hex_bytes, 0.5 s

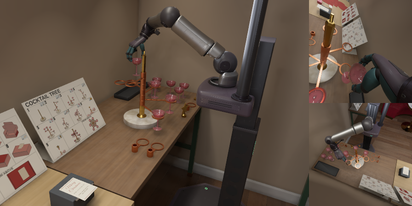R -86 429 1622, 0 100 0, -84 0 -55, 68, tips 15 4 125, 24 87 126, 6 87 125, -10 43 55, -22 42 51. Base. Camera 775, 2 41 91, 100 -6 0

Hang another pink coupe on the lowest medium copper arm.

8E598C8B07F88177D671D800800800800800800800800800800800800800800800800800800
